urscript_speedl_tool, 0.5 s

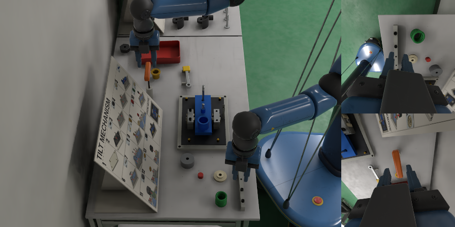R -126 1118 1267, 0 100 0, -100 0 3, 40. L 161 1193 839, 0 100 0, -97 0 23, 22. Base. Camera 1286, -3 74 68, 100 4 0

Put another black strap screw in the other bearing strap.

speedl(in_tool([0.000, 0.000, 0.000, 0.00, 0.00, 0.00]), a=5) # right
rq_move(146) # right
speedl(in_tool([0.014, -0.011, 0.063, 0.00, 0.00, -0.30]), a=5) # left
rq_move(196) # left
set_base([0.000, 0.000, 0.000])
